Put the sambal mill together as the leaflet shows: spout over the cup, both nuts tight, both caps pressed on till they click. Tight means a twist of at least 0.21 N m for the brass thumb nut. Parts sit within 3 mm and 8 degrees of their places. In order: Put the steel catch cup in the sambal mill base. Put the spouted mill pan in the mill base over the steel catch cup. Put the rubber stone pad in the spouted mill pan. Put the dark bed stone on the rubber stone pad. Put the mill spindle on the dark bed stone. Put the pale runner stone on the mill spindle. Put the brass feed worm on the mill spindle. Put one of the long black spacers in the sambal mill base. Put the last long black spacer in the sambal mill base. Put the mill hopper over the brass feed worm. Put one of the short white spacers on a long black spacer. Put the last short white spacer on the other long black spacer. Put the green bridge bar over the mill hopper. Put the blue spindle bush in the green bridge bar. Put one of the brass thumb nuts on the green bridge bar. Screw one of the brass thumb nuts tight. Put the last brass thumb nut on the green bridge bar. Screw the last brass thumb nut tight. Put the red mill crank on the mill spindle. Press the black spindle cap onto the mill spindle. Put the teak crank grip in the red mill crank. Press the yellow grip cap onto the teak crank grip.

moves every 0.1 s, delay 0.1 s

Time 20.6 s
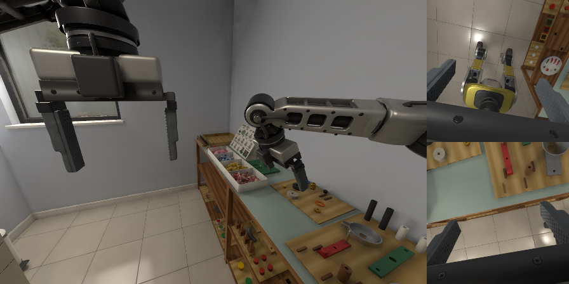C518 R552555342547587516531500405110e592512303 L470522296500600500595500531110e414500265

hold
R511506498500500500465e509498493
R523512496e518497485
R535517495e527505480
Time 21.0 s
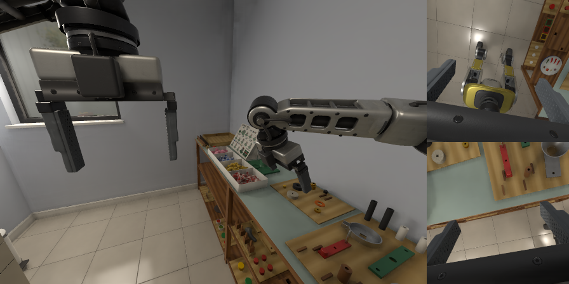C518 R555557341548587516531500405095e593512302 L470522296500600500595500530110e414500265

R543522495e534518478
R547525494e536527476
R548525492e535533473
R548524492e532537471
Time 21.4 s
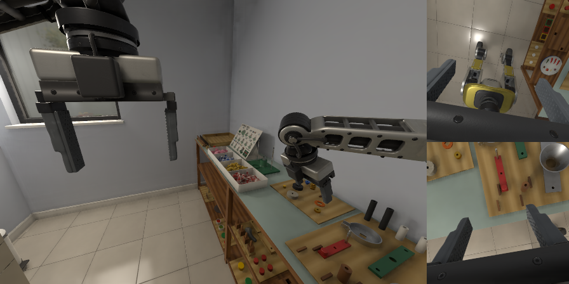C518 R574566339547587516532500405075e607518292 L470522296500600500595500530110e414500265

R548524493
R548525493
R547524494
R547524494
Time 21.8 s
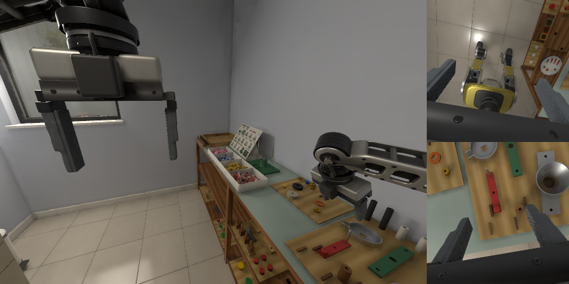C518 R596577336547587516531500405075e620535279 L470522296500600500595500530110e414500265

R549525493e512528464
R549525493
R549525493
R548524494
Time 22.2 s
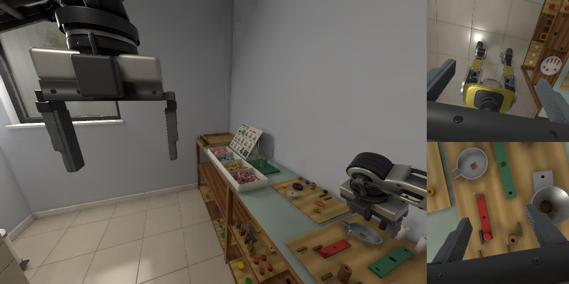C518 R617588333547587515531500405075e625548263 L470522296500600500595500530110e414500265

R548524494
R548524494e500512478
R548524493
R548524494
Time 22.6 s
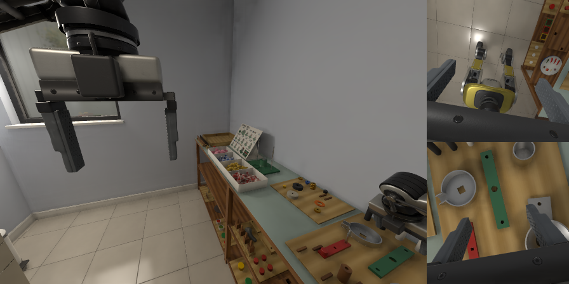C518 R639599330547587515531500405075e626554252 L470522296500600500595500530110e414500265

R549524494
R547524494e499505495
R544523495e499505499
R536518497e500501504
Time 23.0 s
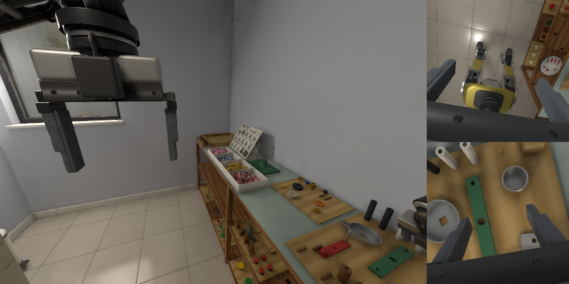C518 R661610327547587515531500405075e626556247 L470522296500600500595500531110e414500265

R528514498e500500504
R520510499
R514507499
R507503500
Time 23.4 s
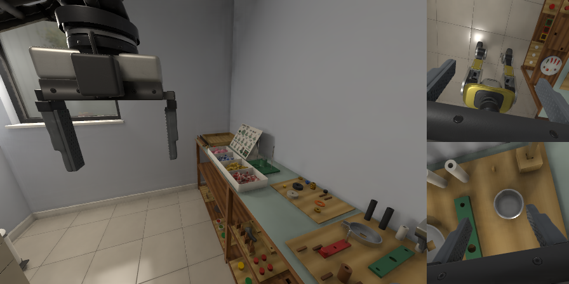C518 R672616326547587515531500405075e626556249 L470522296500600500595500531110e414500265

hold
hold
hold
hold
R505503498500504500500
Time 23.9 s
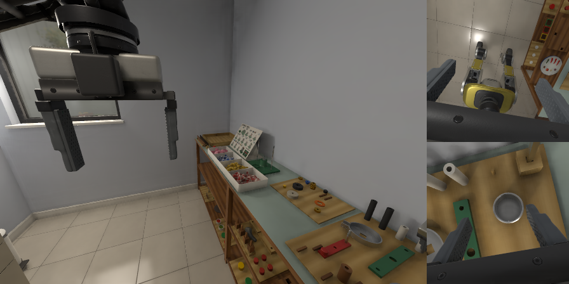C518 R674616326547587516531500405075e626556249 L470522296500600500595500530110e414500265

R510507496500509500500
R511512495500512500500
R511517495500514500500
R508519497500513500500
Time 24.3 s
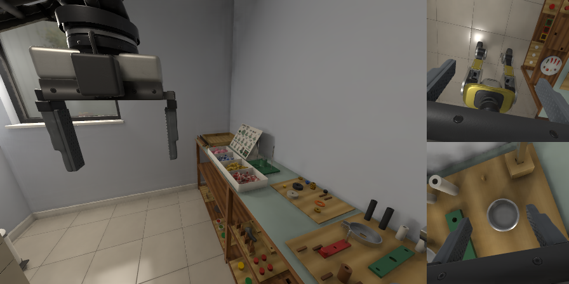C518 R678621324549587509517500402075e626555253 L470522296500600500595500530110e414500265

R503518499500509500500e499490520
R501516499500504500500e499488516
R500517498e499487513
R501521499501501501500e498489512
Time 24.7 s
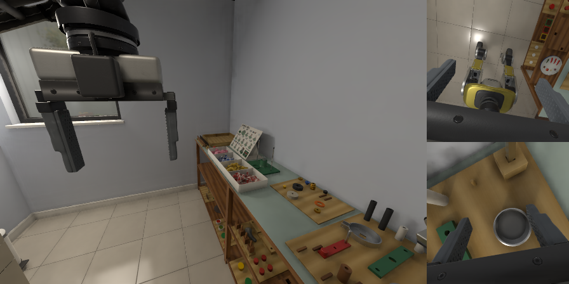C518 R680626324551586502507499400075e626551262 L470522296500600500595500530110e415500266

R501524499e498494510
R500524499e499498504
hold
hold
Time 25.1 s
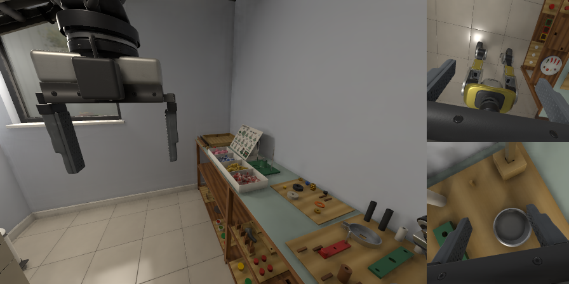C518 R681626324554584499506495400076e626546268 L470522296501600500595499531110e415500266

hold
R500512499507500505500
R500501499508500506500e507505477
R500492499
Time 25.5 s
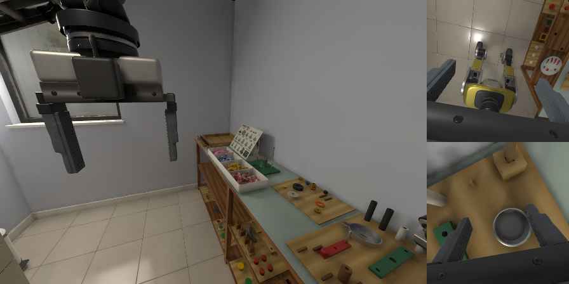C518 R680626324552585500506496400075e625547266 L470522296500600500595500531110e414500265

R500483499
R499480501
R499486500502500501500
R501494500
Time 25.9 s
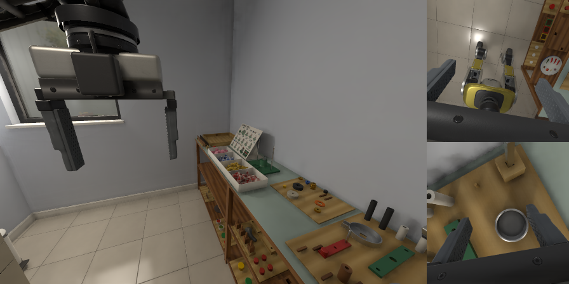C518 R679619323549587504506501400075e626547259 L470522296500600500595500530110e414500265

hold
R500500500
hold
R499501498
R495508493
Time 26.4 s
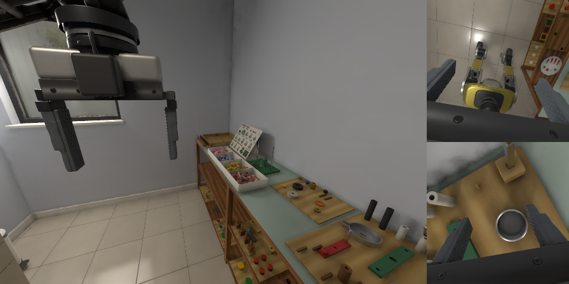C518 R679618323549587504506502400075e627547257 L470522296500600500595500530110e414500265

R492516488
R494522490
R497524495
R499521499e499494514
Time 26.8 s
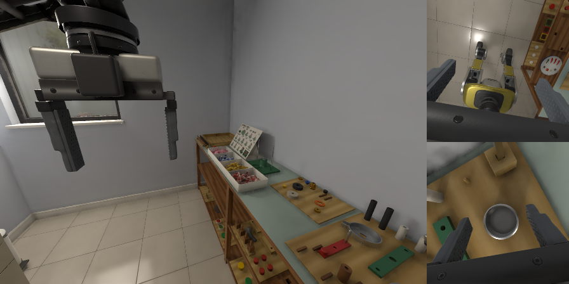C518 R677624319549587504506502400075e627548255 L470522296500600500595500530110e414500265

R500516500e499493515
R500510500
R500507500
R500504500
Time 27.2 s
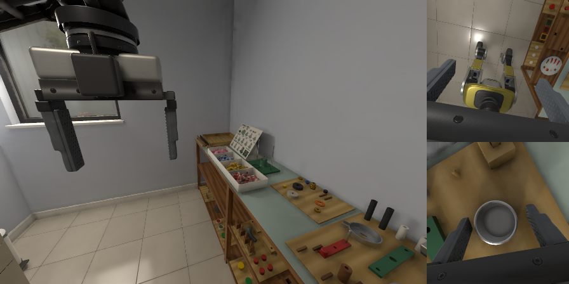C518 R677631319549587504506501400075e626545260 L470522296500600500595500531110e414500265

hold
hold
R500500500500500500460
R500500500500500500460
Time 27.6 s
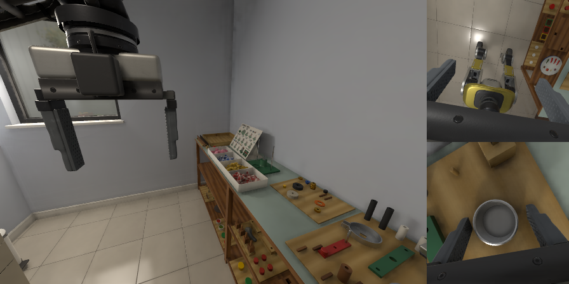C518 R677633319549587504506502400075e626545261 L470522296500600500595500531110e414500265

R500500500500500500460
R500500500500500500490
R500498500500500500490
R500489500500500500490
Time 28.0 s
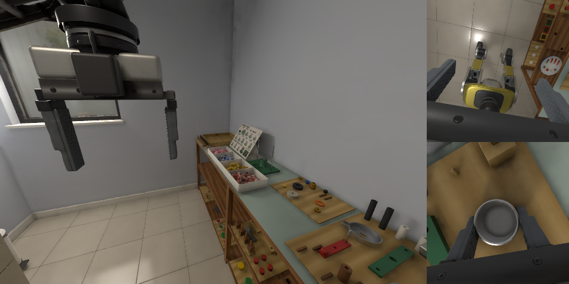C518 R677632319549587504506502400051e626545261 L470522296500600500595500530110e414500265

R497478501e503495489
R486473507500497500500
R474473513500494500500
R463478518500493500500
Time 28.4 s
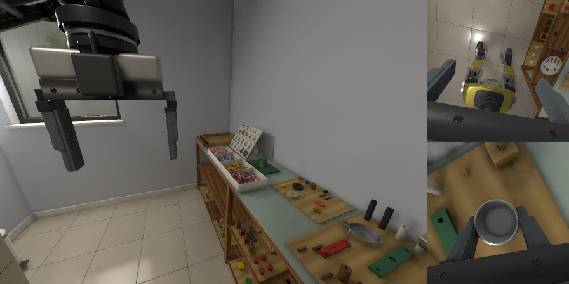C518 R672623321549587506509502400051e627544256 L470522296500600500595500530110e414500265

R457484520500493500500
R455487521500492500500
R455487521500492500500
R455487520500493500500
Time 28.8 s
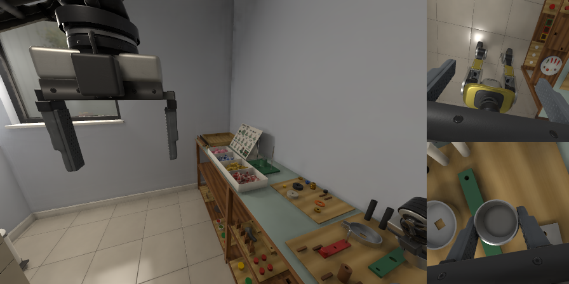C518 R653616330548587512521502402051e627543255 L470522296500600500595500530110e414500265

R454488520500493500500
R454490521500492500500
R454491522500492500500
R454493522500493501500
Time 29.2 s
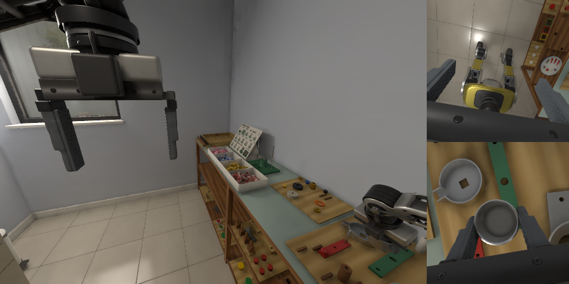C518 R633611339546587517532502405051e626542261 L470522296500600500595500530110e414500265

R453496522500493501500
R453498521500492500500
R453498521500492500500
R454498521500493500500e487498532
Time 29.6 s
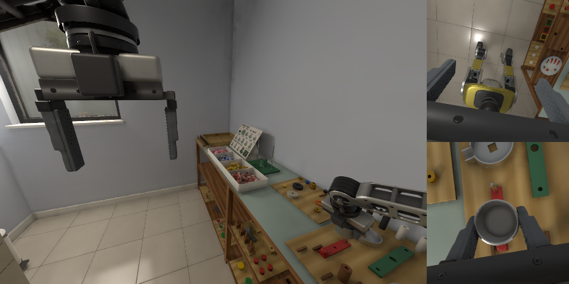C518 R612609348544587522543502410051e623542273 L470522296500600500595500530110e414500265

R454499520500493500500e484496533
R453498521500492501500e482496533
R453498521500492501500e480498533
R453498521500492500500e477498532
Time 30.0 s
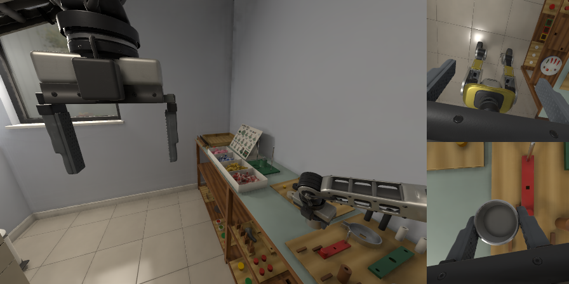C518 R591609357540587527553502415051e615542288 L470523296500600500595500531110e414500265

R453498522501493500500e472498532
R453498522501493500500e471499531
R453498521500492500500e470500528
R453498521500492501500e468499526
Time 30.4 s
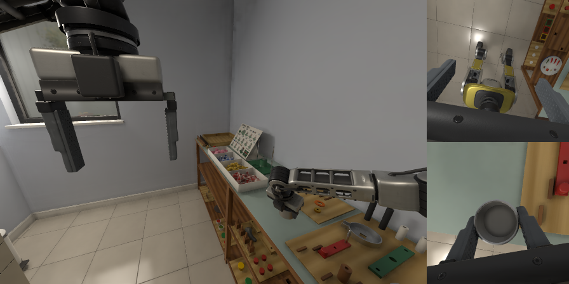C518 R570608366537587532562502422051e603541302 L470522296500600500595500530110e414500265

R453498521500492501500e466498524
R457498519500493500500
R463498516501494500500
R471499513501495500500
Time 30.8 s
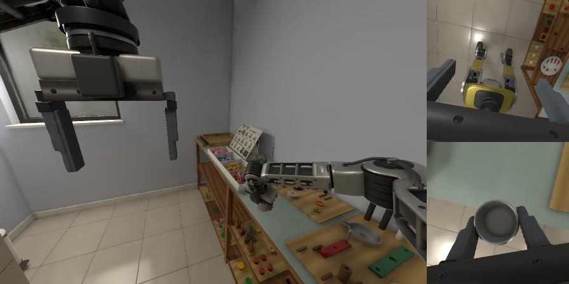C518 R550607375533587535570502429051e588540312 L470522296500600500595500531110e414500265

R480499510500497500500
R490499505
R497499501
hold
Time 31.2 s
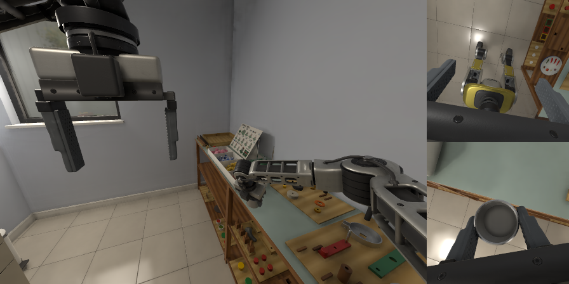C518 R543607378532587536573502432051e580541316 L470522296500600500595500530110e414500265

hold
hold
B504500500
B510500499
B516500499
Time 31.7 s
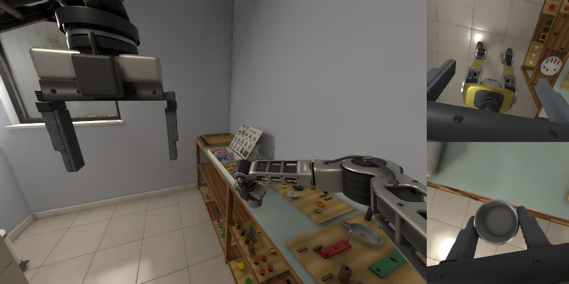C518 R543607379532587537573502432051e580541316 L470522296500600500595500530110e414500265

B522500498
B529500498
B535500498
B540500497
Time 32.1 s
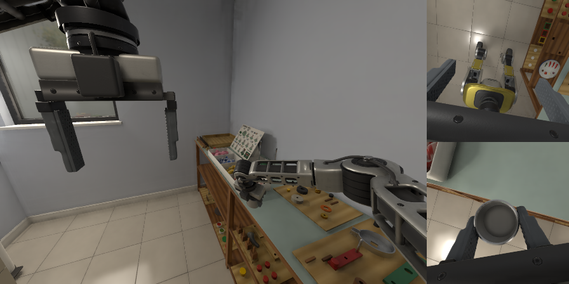C518 R543607379532587537573502432051e581541314 L470522296500600500595500530110e414500263

B545500496
B550500496
B555500496
B559500496
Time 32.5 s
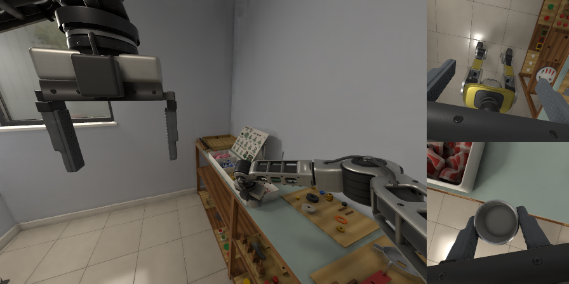C518 R543607379532587537573502432051e581541313 L470522296500600500595500531110e415500262

B562499496
B565499495
B567500495
B569500495
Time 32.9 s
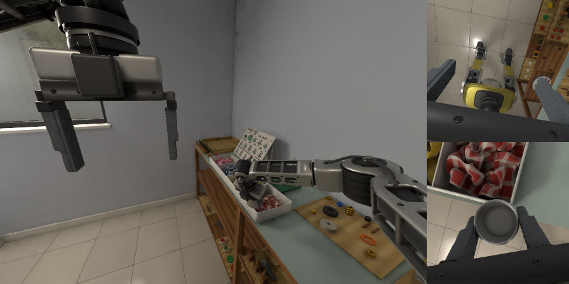C518 R543607378532587537573502432051e581541312 L470522296500600500595500531110e415500261

B571500495
B571500495
B571499495
B570499495
